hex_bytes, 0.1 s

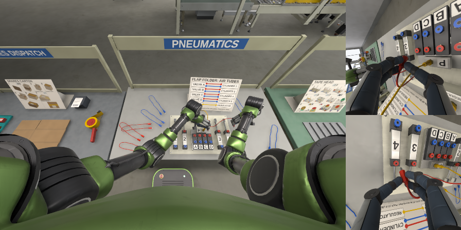R 456 770 374, -31 95 -10, -93 -32 -16, 3, tips 0 -9 145, 12 12 147, -12 9 146. L 242 761 338, 72 64 -25, -60 76 24, 3, tips 0 10 144, 12 -8 146, -12 -12 146. Base. Head 0 60. Camera 937, 0 87 50, 100 0 0

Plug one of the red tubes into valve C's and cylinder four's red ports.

8277E98417DF692736FFF80080080080080080080080080082B8248407096FA8F9FFF800800800800800800800800800800800800800800
